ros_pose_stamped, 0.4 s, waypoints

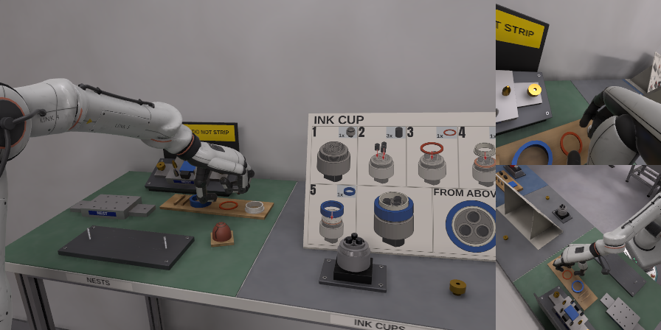R 714 140 915, 18 11 -98, 87 -49 11, 30, tips 23 31 156, 23 102 158, 9 62 106, -14 57 94, -30 56 85. Camera -6 -560 1350, 72 62 -33, 64 -77 -6
pose: {position: {x: 0.7141, y: 0.1399, z: 0.9148}, orientation: {x: 0.856, y: 0.507, z: 0.105, w: 0.000}}
gripper: {position: 0.0299}
thumb: {thumb_x: 0.0230, thumb_y: 0.0308, thumb_z: 0.1561}
index: {index_x: 0.0229, index_y: 0.1022, index_z: 0.1578}
middle: {middle_x: 0.0089, middle_y: 0.0618, middle_z: 0.1058}
ring: {ring_x: -0.0143, ring_y: 0.0571, ring_z: 0.0937}
little: {little_x: -0.0303, little_y: 0.0556, little_z: 0.0847}

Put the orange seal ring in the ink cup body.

pose: {position: {x: 0.7194, y: 0.1414, z: 0.8932}, orientation: {x: 0.853, y: 0.515, z: 0.071, w: -0.039}}
gripper: {position: 0.0301}
thumb: {thumb_x: 0.0228, thumb_y: 0.0306, thumb_z: 0.1561}
index: {index_x: 0.0227, index_y: 0.1023, index_z: 0.1578}
middle: {middle_x: 0.0089, middle_y: 0.0619, middle_z: 0.1059}
ring: {ring_x: -0.0140, ring_y: 0.0578, ring_z: 0.0928}
little: {little_x: -0.0307, little_y: 0.0556, little_z: 0.0840}
